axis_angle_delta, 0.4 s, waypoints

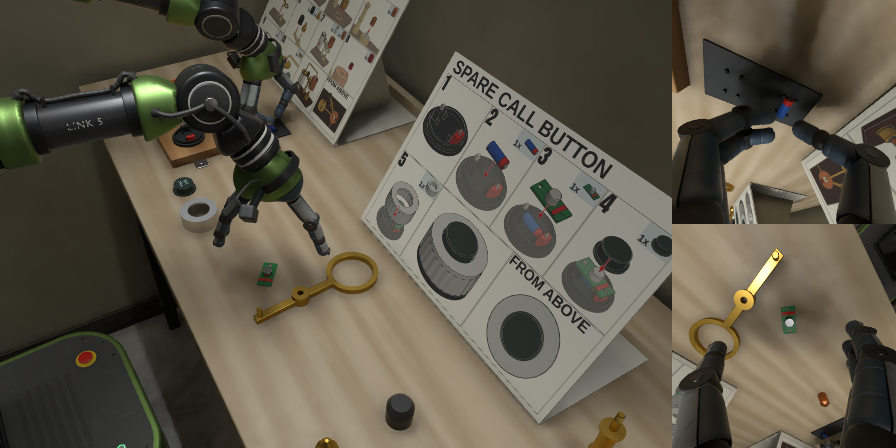R 457 -336 73, -2 2 -100, -75 66 3, 126, tips 0 -75 146, 12 74 147, -12 74 147. L 633 -4 25, 0 -26 -97, 96 26 -7, 16, tips 0 17 130, 12 -16 131, -12 -16 131. Base. Camera 202 -907 683, 39 62 -68, 84 -54 0

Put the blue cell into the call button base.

right thumb: 0.0 0.0 0.0; index: 0.0 0.0 0.0; middle: 0.0 0.0 0.0
left position: -0.3 -0.4 -1.4; gripper: 1.4; thumb: 0.0 -0.1 0.0; index: 0.0 0.1 0.0; middle: 0.0 0.1 0.0
base: 0.0 0.0 0.0
